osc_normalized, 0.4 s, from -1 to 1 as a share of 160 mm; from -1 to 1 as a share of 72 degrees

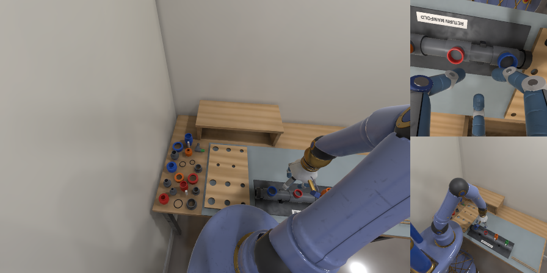R 347 -165 158, 1 0 -100, 37 93 0, 44, tips 0 -30 146, 26 15 146, -26 15 147. Base. Camera 15 158 843, 61 6 -79, 10 -100 0

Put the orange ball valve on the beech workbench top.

[-0.050, -0.608, 0.076, 0.000, -0.003, -0.071, 0.39, 0.000, 0.000, 0.000, 0.000, 0.000, 0.000, 0.000, 0.000, 0.000, 0.000, 0.000, 0.000]
